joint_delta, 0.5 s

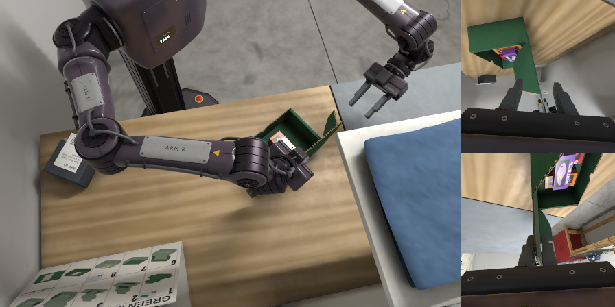R joints 100 27 -91 67 -63 36 58, 621 -13 263, 3 68 -73, -100 8 4, 10. L joints 96 36 -116 40 -59 81 6, 639 245 203, 0 -88 -48, 96 -14 25, 50. Torso joints 753. Base. Camera 681 -332 1054, -23 24 -94, 71 71 1

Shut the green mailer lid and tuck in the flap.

R478571533637556386510490 L501501501502498498499500 B500500500
